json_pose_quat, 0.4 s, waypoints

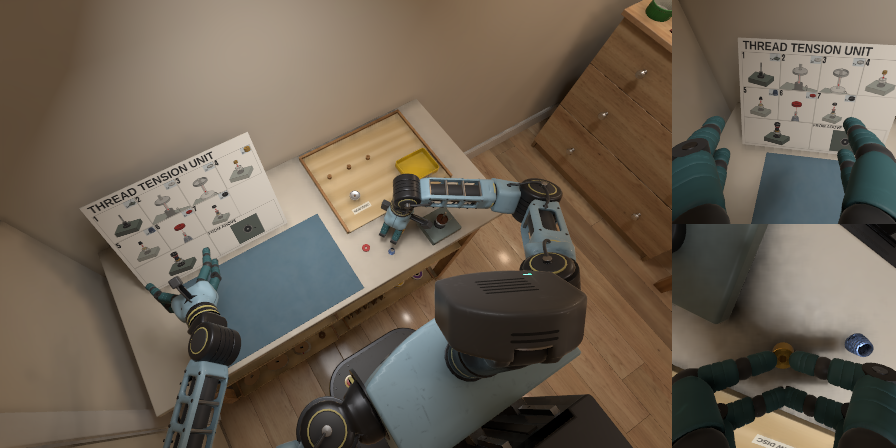R 416 -177 766, 0 0 -100, -50 86 0, 9, tips 19 -13 109, 19 12 108, -19 5 108, -19 -4 108. L 479 361 1010, 88 9 -47, 11 -99 0, 112, tips 19 66 131, 19 -66 131, -19 -66 131, -19 66 131. Base. Camera 97 206 1822, 36 -21 -91, -51 -86 0
{"right": {"position": [0.416, -0.177, 0.766], "rotation": [0.001, -0.261, 0.965, 0.000], "gripper": 0.009, "thumb": [0.019, -0.013, 0.109], "index": [0.019, 0.012, 0.108], "middle": [-0.019, 0.005, 0.108], "ring": [-0.019, -0.004, 0.108]}, "left": {"position": [0.479, 0.361, 1.010], "rotation": [0.026, -0.856, -0.047, -0.514], "gripper": 0.112, "thumb": [0.019, 0.066, 0.131], "index": [0.019, -0.066, 0.131], "middle": [-0.019, -0.066, 0.131], "ring": [-0.019, 0.066, 0.131]}, "base": [0.000, 0.000, 0.000]}

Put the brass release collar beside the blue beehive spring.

{"right": {"position": [0.416, -0.177, 0.761], "gripper": 0.000, "thumb": [0.019, -0.011, 0.108], "index": [0.019, 0.009, 0.106], "middle": [-0.019, 0.003, 0.107], "ring": [-0.019, -0.001, 0.106]}, "left": {"position": [0.480, 0.361, 1.010]}}
